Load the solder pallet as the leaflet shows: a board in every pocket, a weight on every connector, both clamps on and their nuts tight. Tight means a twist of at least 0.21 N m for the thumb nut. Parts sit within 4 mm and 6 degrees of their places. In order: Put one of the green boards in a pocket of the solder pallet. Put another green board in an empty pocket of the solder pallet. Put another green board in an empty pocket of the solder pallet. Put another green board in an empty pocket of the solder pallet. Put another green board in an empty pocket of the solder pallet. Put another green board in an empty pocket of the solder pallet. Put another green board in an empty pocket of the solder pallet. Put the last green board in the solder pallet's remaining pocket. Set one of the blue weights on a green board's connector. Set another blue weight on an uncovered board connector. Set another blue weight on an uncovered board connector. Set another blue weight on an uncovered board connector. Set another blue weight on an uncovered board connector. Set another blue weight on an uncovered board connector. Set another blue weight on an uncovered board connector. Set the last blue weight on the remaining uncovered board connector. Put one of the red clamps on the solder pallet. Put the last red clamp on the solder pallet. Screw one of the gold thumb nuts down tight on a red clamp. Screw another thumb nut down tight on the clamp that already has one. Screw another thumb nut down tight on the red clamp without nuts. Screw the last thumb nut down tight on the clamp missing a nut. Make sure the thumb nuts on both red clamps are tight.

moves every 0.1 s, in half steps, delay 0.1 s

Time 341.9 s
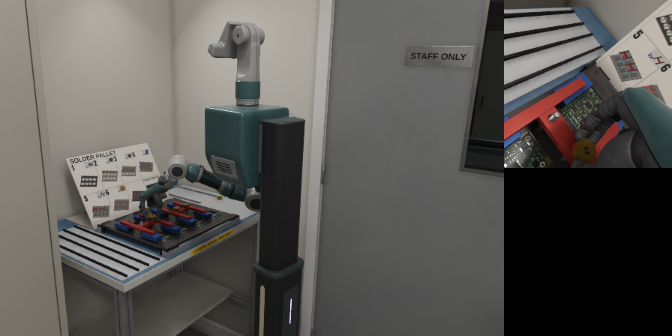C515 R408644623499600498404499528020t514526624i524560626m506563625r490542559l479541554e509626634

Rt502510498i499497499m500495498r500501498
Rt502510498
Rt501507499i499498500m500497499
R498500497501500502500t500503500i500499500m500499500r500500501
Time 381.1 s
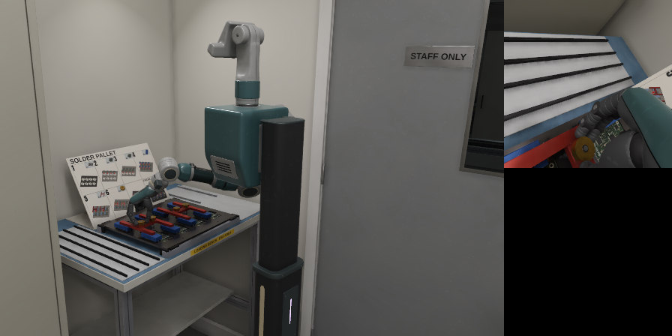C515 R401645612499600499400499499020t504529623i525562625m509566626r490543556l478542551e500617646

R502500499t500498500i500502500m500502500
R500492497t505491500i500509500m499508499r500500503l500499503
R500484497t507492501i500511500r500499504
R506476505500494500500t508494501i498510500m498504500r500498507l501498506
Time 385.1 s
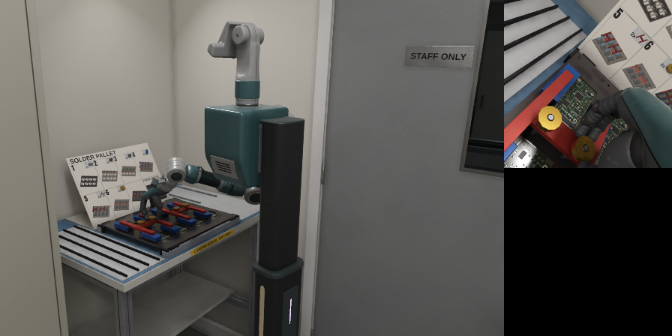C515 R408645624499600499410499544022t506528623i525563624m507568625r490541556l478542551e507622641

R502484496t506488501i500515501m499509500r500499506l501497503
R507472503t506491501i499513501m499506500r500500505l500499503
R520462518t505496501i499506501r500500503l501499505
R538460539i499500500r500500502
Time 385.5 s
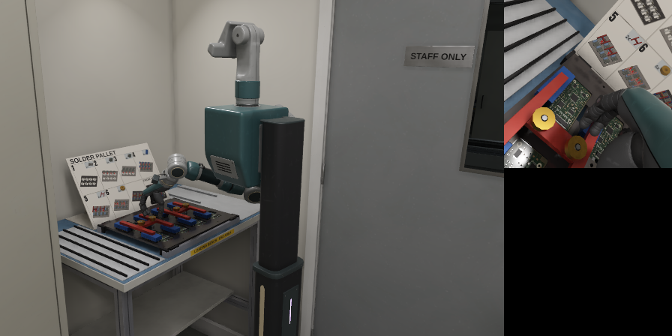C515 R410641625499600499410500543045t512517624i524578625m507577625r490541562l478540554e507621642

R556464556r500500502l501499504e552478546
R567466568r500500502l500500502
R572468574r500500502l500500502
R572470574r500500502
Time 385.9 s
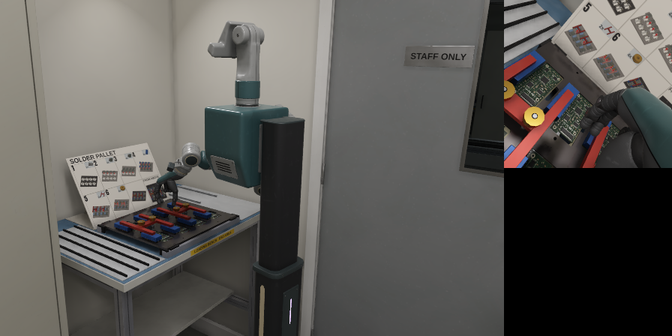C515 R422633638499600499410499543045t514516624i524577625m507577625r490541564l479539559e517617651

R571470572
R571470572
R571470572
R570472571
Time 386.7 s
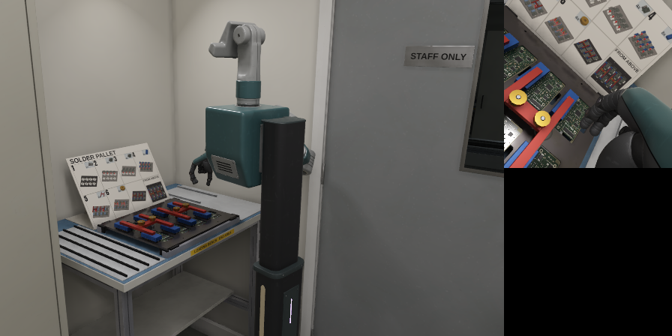C515 R451622669498600499410499543045t514516624i524577625m507577625r490541566l479539560e553598663

hold
hold
hold
hold
R493502493500494500500t501501500i500499500m500499500
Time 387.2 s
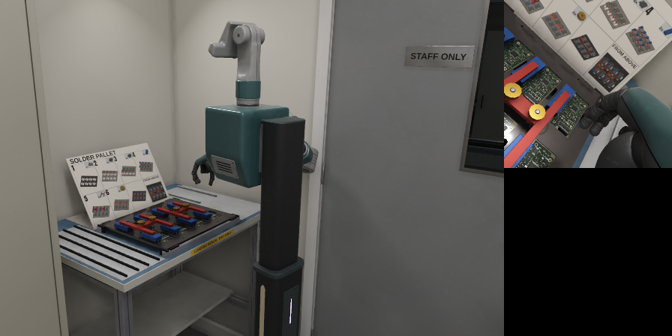C515 R452623671499600499410499543045t514516624i524577625m507577625r490541566l479539560e556597663

R481508487500486500500t501509499i500496500m500496499l500500499
R466524480500470500500t500502500i500498500m500498500l500499500
R455538475500454500500t500506500i500497500m500497500l501500500
R452550473500442500500t501517496i499491498m499491498r500500498l500500498
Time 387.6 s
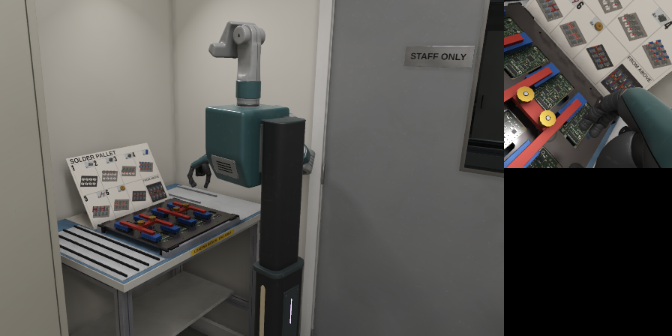C515 R447627668499600499404500528038t515521624i524574625m507574625r490541566l479539559e553598663

R449554473501436502500t500503500i500498500m500499500r500499500l500501500
R453556475501438502500t500495501i500502501r500500501l500500501
R461554479500444500500
R474542484500462500500
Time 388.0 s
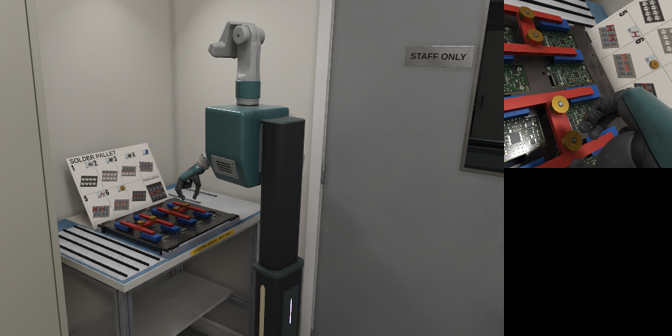C515 R437639663500600499401499483033t515524624i524572625m506572625r490540566l479539560e543602664

R487530489501482502500t500498500
R498514494
R502504496
R500500497500500500500
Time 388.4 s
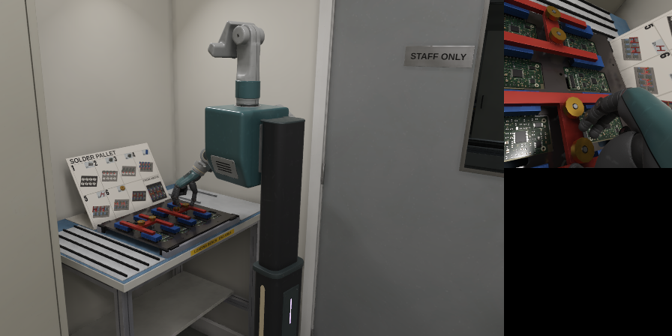C515 R434644661499600499405499470037t515521624i524573626m506573625r490540566l479539560e538604663

R499500498
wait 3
R500498497
hold
R500498497
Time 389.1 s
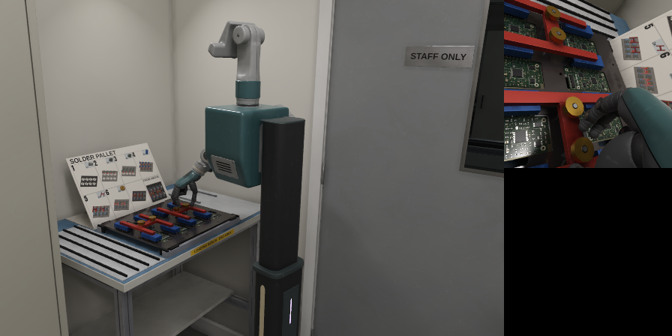C515 R434644662499600499405499470037t515521624i524573626m506573625r490540566l479539560e538604663

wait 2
R500498497t500506500i500493499m500495500
Rt500511500i500488499m500490500
Rt500512500i500488500m500489500
Rt500503499i500499500m500499500
Rt501512496i499498499m499497498r500500498l500500498
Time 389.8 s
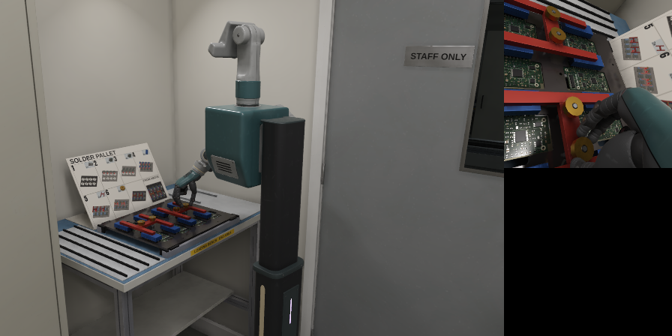C515 R434644662499600499405499470021t515528625i524563625m507565625r490540566l479539560e538603664

Rt503525490i498491496m499491495r500500497
Rt503532486i498486494m499486493l501500497
Rt503530487r500500497
R498498497500518500500t503531487i498485495m500484494r500500497l501501497
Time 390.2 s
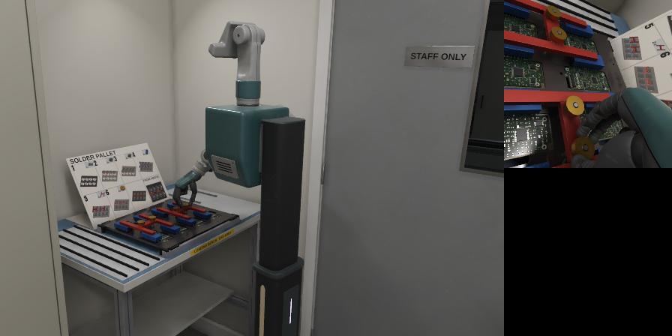C515 R435644662499600499405499470018t516531623i523563624m506565624r490540564l479539558e539603663

R498500497500550500500
R499500498501572502500r500500497l500500498
R500502500501578502500i498487495l500500498
R500502503500572500500t510531487i498488496m498482492r499500497l500500498
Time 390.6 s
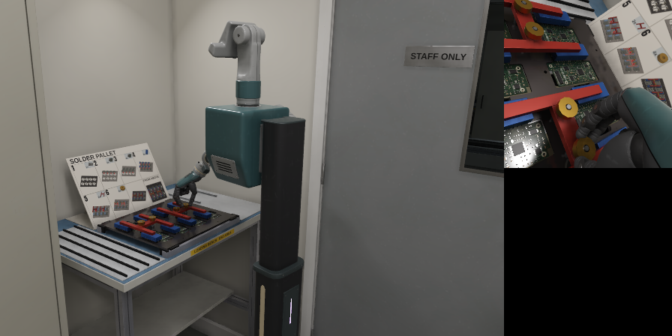C515 R434644661499600499400499500017t510531623i524561624m507566625r491540560l479540555e541606661

R500502503500560500500
R500502503502540499500t515531487i497490496r500501498l500501498
R501500504502520499500t518531487m499481491
Rt520531487
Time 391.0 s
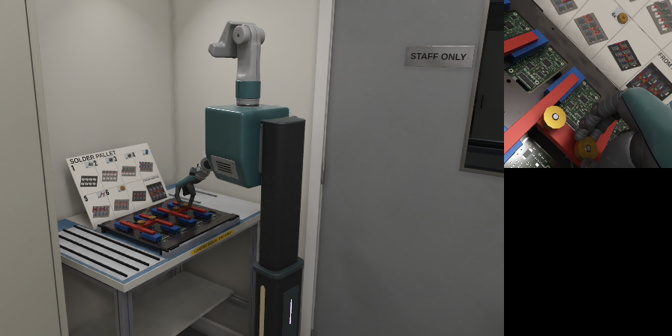C515 R434645661498600498409499541014t504532622i525558624m506566625r490540558l479540552e540613654

Rt521531487r499501499l500501499
Rt522531486
Rt512516495i498495498m499490496r500501500
R501500504502502499500t499500500i500499500m500499500r501499501l500499501
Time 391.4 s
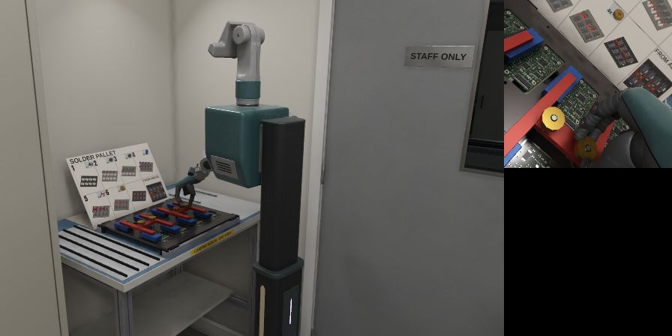C515 R434645661498600498409499542015t505532622i525558624m507566625r490542556l478542551e539613654

Rt499499500i500501500m500501500
Rt500499500m500501500
Rt501499500i500503500m500502500
Rt501498500i500504500m500502500
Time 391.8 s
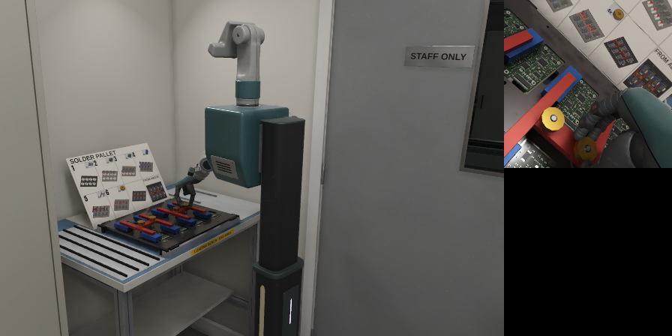C515 R434645661498600498410499543018t503530622i526559624m507568625r491541557l478541552e539613654

R502500503t505490501i501511501m500508500r500499502l501499502
Rt508490502i499512501m499506500r499501504l501499504
Rt508493501i497510501m499503500r499500505l500499503
Rt506498501i497504501m499499500r500499504
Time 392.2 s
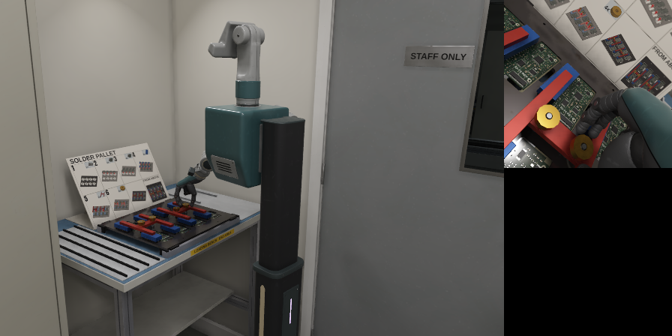C515 R434645662499600499410499543035t508522623i526570625m507574625r491540559l479540554e539613654

Ri499500500r500499503l500500502
Ri500499500m500499500r500500502
Rt501500500r500500502
Rr500500502l500500502
Rt501500500
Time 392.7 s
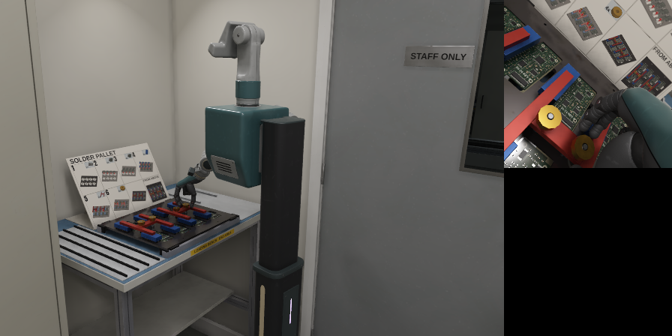C515 R434645662499600499410499543038t514520624i524573625m506573625r490540565l478539557e539613654

R500494497i500499500
R500482497l501500501
R494474487500494500500t500501500
R481470469500482500500
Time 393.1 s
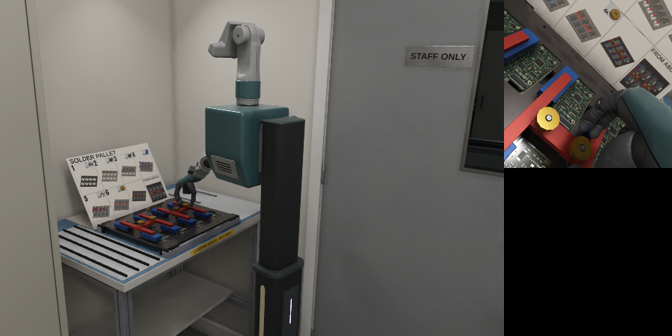C515 R434642662499600499410499543038t515520624i524573625m506573625r490540566l479539559e539613654

R467474450502464499500
R453484430500444500500
R448492419500432500500
R446494416500428500500
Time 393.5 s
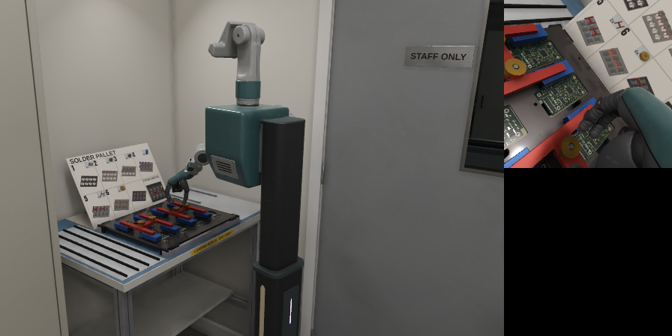C515 R426638650500600499401500512037t515521624i524572625m506573625r490540566l479539559e532612657

R446494416500428500500
R447496418498430501500
R446498416498446501500
R442500411498472501500
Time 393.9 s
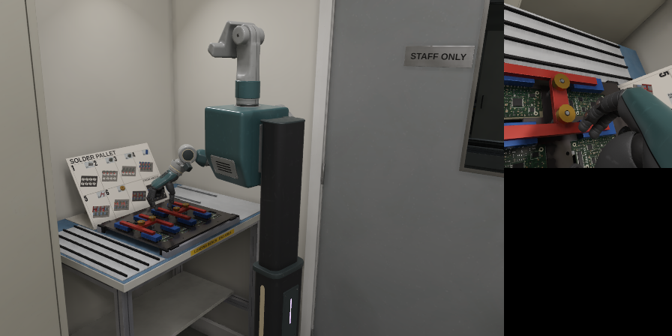C515 R415637632500600500408500461037t515521624i524572625m506573625r490540566l479539559e517610659

R442506411500490500500
R448518419
R462528439
R480532465
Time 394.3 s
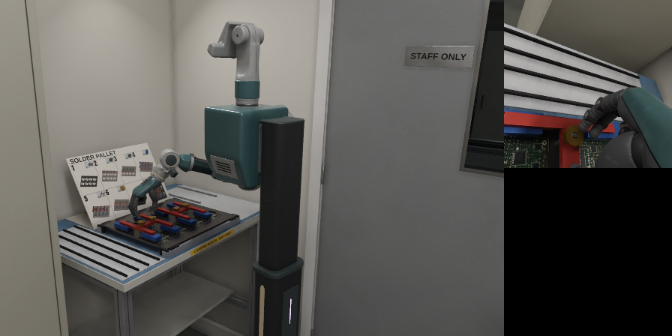C515 R403640615500600500411500453037t515521624i524572625m506573625r490540566l479539559e501612652

R492524486
hold
R500502497
hold
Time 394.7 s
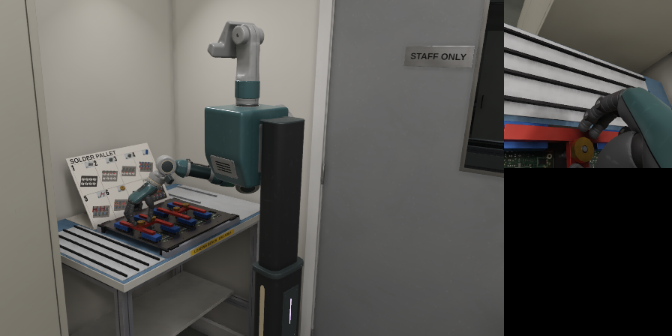C515 R401644612500600499411500454037t515521624i524572625m506573625r490540566l479539559e499614649

hold
R499500498t500505500i500495500m500494500
Rt500511500i500489500m500489500
Rt500512500i500488500m500488500
Rt500503499i500499499m500499499
